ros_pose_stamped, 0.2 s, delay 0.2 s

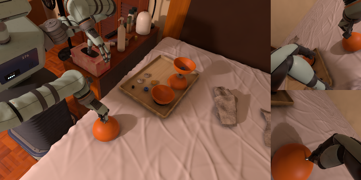R 600 40 95, 0 0 -100, 100 7 0, 0, tips 11 41 102, 17 38 103, 4 42 103. L 455 202 258, 0 0 -100, -100 0 0, 81, tips 13 10 103, 18 -89 104, 3 -90 105. Base. Camera 867 -228 687, -29 61 -74, 85 52 9
right_pose: {position: {x: 0.5999, y: 0.0396, z: 0.0955}, orientation: {x: -0.683, y: -0.731, z: -0.002, w: 0.001}}
right_gripper: {position: 0.0000}
right_thumb: {thumb_x: 0.0110, thumb_y: 0.0410, thumb_z: 0.1016}
right_index: {index_x: 0.0167, index_y: 0.0381, index_z: 0.1034}
right_middle: {middle_x: 0.0035, middle_y: 0.0417, middle_z: 0.1031}
left_pose: {position: {x: 0.4550, y: 0.2016, z: 0.2582}, orientation: {x: 0.708, y: -0.707, z: 0.000, w: 0.001}}
left_gripper: {position: 0.0806}
left_thumb: {thumb_x: 0.0127, thumb_y: 0.0103, thumb_z: 0.1033}
left_index: {index_x: 0.0178, index_y: -0.0891, index_z: 0.1043}
left_middle: {middle_x: 0.0035, middle_y: -0.0896, middle_z: 0.1052}
base: {forward: 0.0000, left: 0.0000, turn_left: 0.000}

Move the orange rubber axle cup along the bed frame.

right_pose: {position: {x: 0.5992, y: 0.0393, z: 0.0903}, orientation: {x: -0.682, y: -0.731, z: -0.001, w: 0.000}}
right_thumb: {thumb_x: 0.0150, thumb_y: 0.0564, thumb_z: 0.0935}
right_index: {index_x: 0.0162, index_y: 0.0284, index_z: 0.0984}
right_middle: {middle_x: 0.0039, middle_y: 0.0374, middle_z: 0.1007}
left_pose: {position: {x: 0.4549, y: 0.2014, z: 0.2583}, orientation: {x: 0.707, y: -0.707, z: 0.000, w: 0.001}}
